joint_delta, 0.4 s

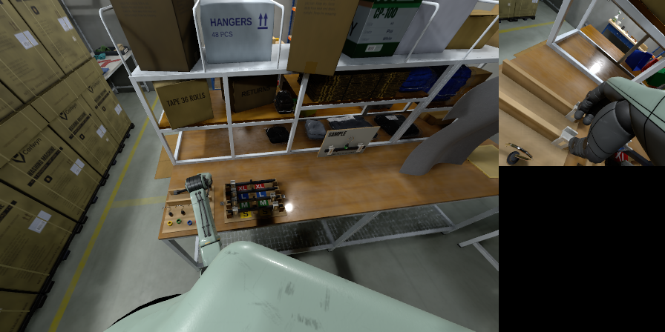R joints 49 17 93 -8 -73 12, 476 -465 114, -1 0 -100, 48 -88 -1, 33, tips 19 30 148, 31 82 150, 8 82 149, -13 48 80. Torso joints 821. Base. Head -69 49. Camera 59 -73 911, 24 -61 -75, -93 -36 0

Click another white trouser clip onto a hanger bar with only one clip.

R498494489500519506501t500500500i500500500m500500500r500500499 B500500500
